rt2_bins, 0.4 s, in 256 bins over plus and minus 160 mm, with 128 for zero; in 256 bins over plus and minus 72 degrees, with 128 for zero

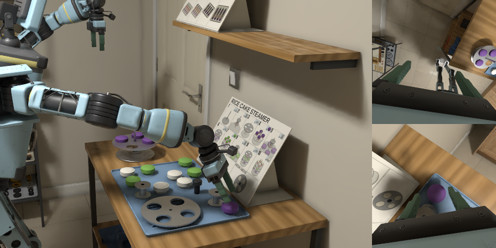R 582 -680 69, 34 -36 -87, -72 -69 0, 69. L 481 310 403, 0 0 -100, 0 -100 0, 110. Base. Camera -163 -1718 725, 46 83 -32, 88 -48 2

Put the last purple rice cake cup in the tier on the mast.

0 128 125 125 128 128 127 96 128 128 128 128 128 128 0 128 128 128
